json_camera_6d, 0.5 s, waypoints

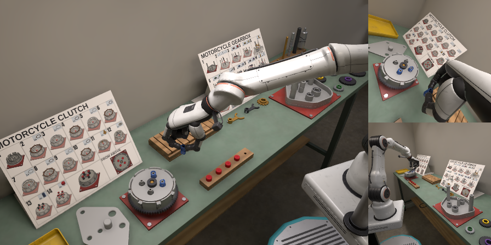R -5 91 1084, -2 77 64, -97 -18 19, 3, tips 25 48 154, 26 81 156, 9 64 89, -14 61 79, -31 60 72. Base. Camera 1727, -1 -78 -63
{"arm": {"position": [-0.005, 0.091, 1.084], "rotation": [-0.256, 0.611, -0.749, -0.966, -0.178, 0.185], "gripper": 0.003, "thumb": [0.025, 0.048, 0.154], "index": [0.026, 0.081, 0.156], "middle": [0.009, 0.064, 0.089], "ring": [-0.014, 0.061, 0.079], "little": [-0.031, 0.060, 0.072]}, "base": [0.000, 0.000, 0.000]}

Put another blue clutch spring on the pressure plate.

{"arm": {"position": [-0.090, 0.171, 0.996], "rotation": [-0.164, 0.615, -0.771, -0.986, -0.134, 0.102], "gripper": 0.000, "thumb": [0.026, 0.055, 0.152], "index": [0.027, 0.074, 0.153], "middle": [0.009, 0.064, 0.089], "ring": [-0.014, 0.061, 0.079], "little": [-0.030, 0.059, 0.072]}, "base": [0.000, 0.000, 0.000]}
